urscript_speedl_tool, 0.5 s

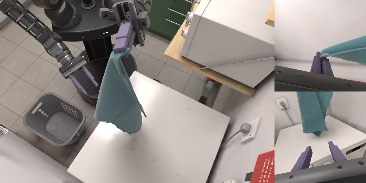R -199 814 416, 63 39 -67, -72 -4 -69, 50. L -28 339 260, -14 -32 -94, 28 90 -35, 3. Camera 1810, 1 90 44, 100 -1 0

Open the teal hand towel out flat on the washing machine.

speedl(in_tool([-0.008, 0.010, -0.004, 0.17, 0.09, -0.14]), a=5) # right
rq_move(138) # right
speedl(in_tool([-0.004, 0.006, 0.013, 0.08, 0.39, 0.66]), a=5) # left
rq_move(255) # left
